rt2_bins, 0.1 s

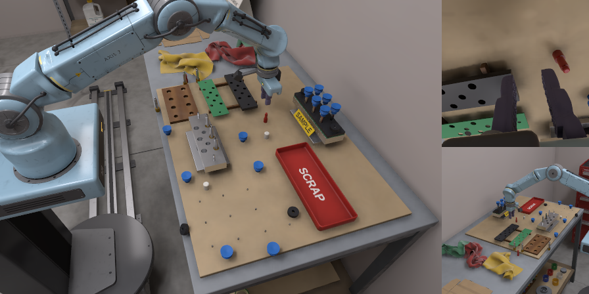R 719 117 79, 1 0 -100, 0 -100 0, 25. Base. Camera 368 -617 683, 18 66 -73, 96 -27 -2

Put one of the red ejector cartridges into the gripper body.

0 124 121 127 128 128 128 165 128 128 128
